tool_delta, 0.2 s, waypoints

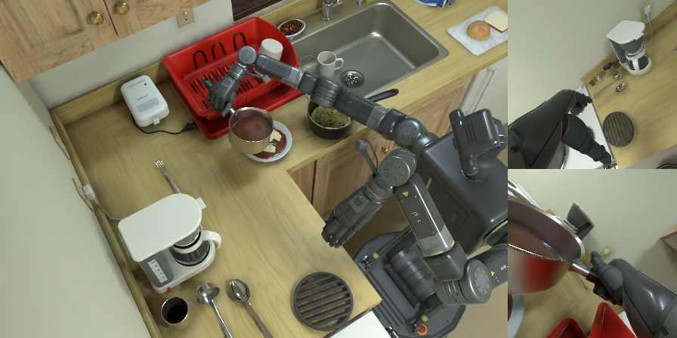R -200 1348 1065, -37 85 -38, -45 -52 -73, 0, tips 54 100 78, 22 32 66, 5 35 68, -11 35 64, -28 39 63. L 165 1110 520, 0 100 0, 86 0 50, 96, tips 15 12 123, 21 -106 124, 4 -106 125, -13 -107 122, -28 -104 102. Camera 1485, -5 85 53, 100 6 0

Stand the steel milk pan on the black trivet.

R502500498500503502500t500500500i500503498m500502495r500501496l500500499 L500500500
